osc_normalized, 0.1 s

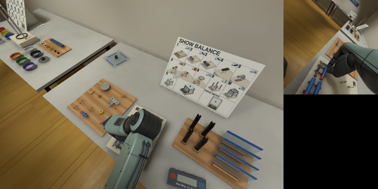R 382 302 81, 1 0 -100, -39 92 0, 0, tips 19 47 149, 23 61 150, 8 54 76, -14 52 68. Base. Camera 347 68 661, 34 50 -79, 80 -60 -3

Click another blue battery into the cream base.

[-0.010, 0.023, -0.004, 0.000, 0.000, 0.000, 1.00, 0.000, 0.000, 0.000, 0.000, 0.000, 0.000, 0.000, 0.000, 0.000, 0.000, 0.000, 0.000, 0.000, 0.000, 0.000]
